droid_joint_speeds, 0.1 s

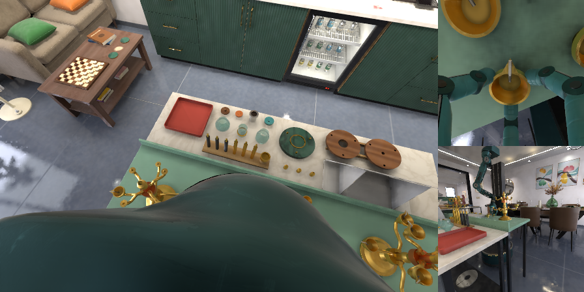R joints -130 -34 96 -41 -75 -63, 110 73 790, 0 0 -100, -87 -49 0, 40, tips 0 -29 152, 23 13 152, -25 14 152. Torso joints 844. Base. Camera 91 18 1719, 44 13 -89, 28 -96 0

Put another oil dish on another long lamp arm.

[0.00, -0.03, 0.10, 0.01, -0.05, -0.05, 0.83, 0.000, 0.000, 0.000, 0.000, 0.000, 0.000, 0.000, 0.000, 0.000, 0.000, 0.000, 0.000, 0.00]
